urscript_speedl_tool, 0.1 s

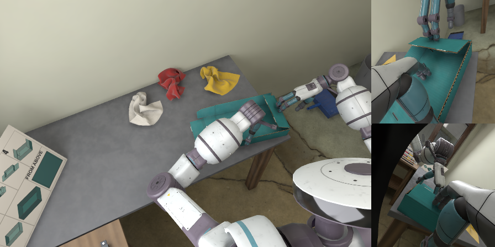R 447 1196 799, -40 91 -10, -87 -42 -25, 92, tips 21 1 153, 30 115 154, 6 112 154. L 262 1231 697, -8 98 -19, -35 -21 -91, 119, tips 19 17 148, 30 -137 150, 6 -135 151. Base. Camera 2007, -3 85 52, 100 4 0

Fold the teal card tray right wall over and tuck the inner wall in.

speedl(in_tool([0.000, 0.000, 0.000, 0.00, 0.00, 0.00]), a=5) # right
rq_move(54) # right
set_thumb([0.000, 0.000, 0.000]) # right
set_index([0.000, 0.000, 0.000]) # right
set_middle([0.000, 0.000, 0.000]) # right
speedl(in_tool([0.000, 0.000, 0.000, 0.00, 0.00, 0.00]), a=5) # left
rq_move(0) # left
set_thumb([0.004, 0.010, 0.000]) # left
set_index([0.000, 0.000, 0.000]) # left
set_middle([0.001, -0.017, -0.001]) # left
set_base([0.000, 0.000, 0.00])
